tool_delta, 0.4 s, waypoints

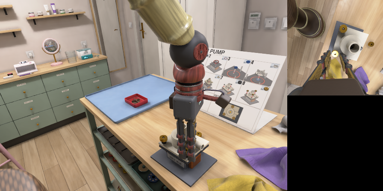R 91 366 409, 1 100 0, 50 0 87, 32. Camera 466, -4 42 91, 99 11 0

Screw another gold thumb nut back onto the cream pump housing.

R500497500499500530485
